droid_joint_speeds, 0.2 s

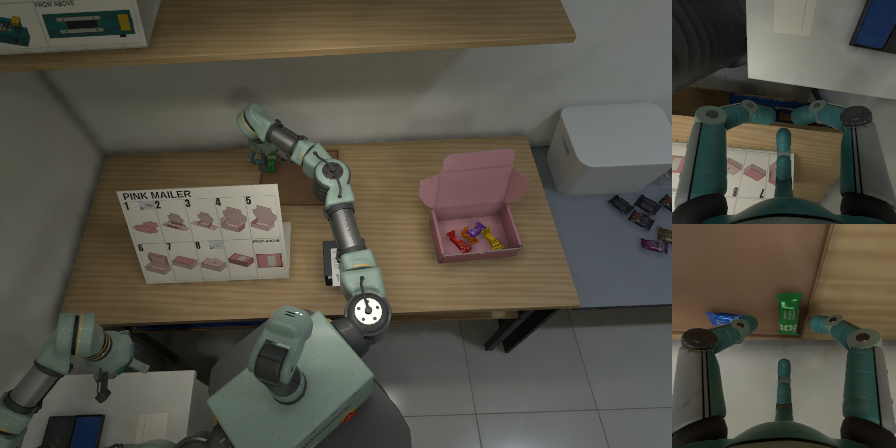R joints 93 32 -84 47 -141 106 140, 698 -383 75, 23 -18 -96, 91 38 14, 67, tips 0 -42 146, 36 21 147, -36 21 147. L joints 105 57 -75 131 -114 132 120, 340 252 161, 0 0 -100, -1 100 0, 21, tips 0 18 132, 16 -10 133, -16 -9 133. Torso joints 245. Base. Camera -172 3 1192, 41 -29 -86, -64 -77 -4

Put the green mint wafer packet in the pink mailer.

[-0.03, 0.00, 0.01, -0.02, 0.00, -0.03, 0.01, 0.55, 0.000, 0.017, 0.000, -0.014, -0.007, 0.000, 0.018, -0.008, 0.000, 0.00, 0.00, 0.00, 0.00, 0.00, 0.00, 0.00, 0.86, 0.000, 0.000, 0.000, 0.000, 0.000, 0.000, 0.000, 0.000, 0.000, 0.000, 0.000, 0.000, 0.00]
